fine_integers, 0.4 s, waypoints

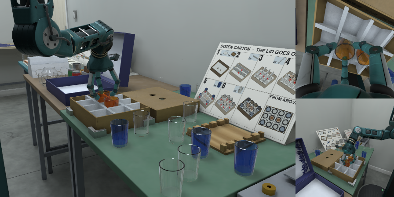R 382 153 89, 10 2 -99, -36 -93 -5, 48, tips 0 -32 152, 28 16 152, -28 16 151. Base. Camera -220 -672 363, 69 67 -28, 70 -71 0
38195,15314,8946,-30493,5734,-1472,4760,0,-3154,15178,2802,1618,15193,-2806,1620,15140,0,0,0

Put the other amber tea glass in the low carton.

38285,15253,8316,-30484,5731,-1493,3300,0,-2502,14978,1996,1014,14894,-2000,817,14766,-6,0,-2
